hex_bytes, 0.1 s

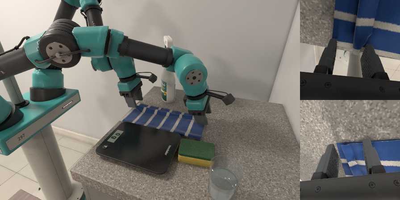R 177 359 549, 34 93 15, -42 29 -86, 44. L -75 357 672, 18 98 3, -42 10 -90, 44. Camera 390, -2 47 88, 100 4 0

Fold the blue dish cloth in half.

8077B78198217F680C8908107CA8077E47F9812872
